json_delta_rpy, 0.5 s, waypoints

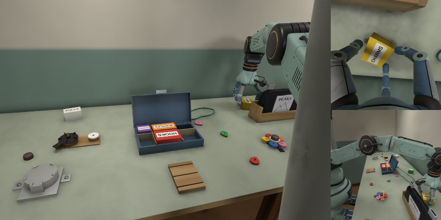R 581 -322 34, 0 -1 -100, 45 89 0, 70, tips 0 -65 147, 28 16 147, -28 16 147. Base. Camera -95 313 386, 84 -31 -44, -33 -94 4

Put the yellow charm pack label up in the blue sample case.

{"arm": {"position": {"x": 0.0, "y": -0.1, "z": 0.1}, "grip": 0.39, "thumb": {"thumb_x": 0.0, "thumb_y": 12.2, "thumb_z": -0.4}, "index": {"index_x": -5.3, "index_y": -3.3, "index_z": 1.9}, "middle": {"middle_x": 5.0, "middle_y": -3.3, "middle_z": 1.8}}}
